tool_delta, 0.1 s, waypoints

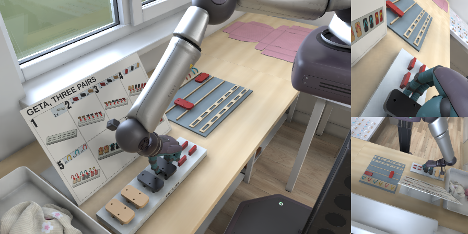R -37 641 600, 1 100 3, 60 -3 80, 33, tips 16 22 124, 24 70 125, 6 70 125, -10 43 56, -22 42 51. Base. Camera 703, 0 61 79, 100 0 0

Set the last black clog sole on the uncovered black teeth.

R500499504500500499485t501513498i499494499m500495499r500499500l501499500 B500500500
